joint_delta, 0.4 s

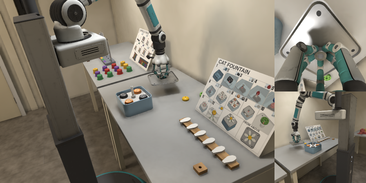R joints -16 64 93 0 23 48, 569 146 106, 0 0 -100, 85 -53 0, 24, tips 0 -20 146, 20 -6 146, 13 17 146, -11 16 146, -19 -6 145. Torso joints 930. Base. Camera -122 -983 686, 36 82 -45, 87 -46 -14

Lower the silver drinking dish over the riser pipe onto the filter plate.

R498395641497463460485t500516491i476507485m484478483r514481485l521509486 B500500500
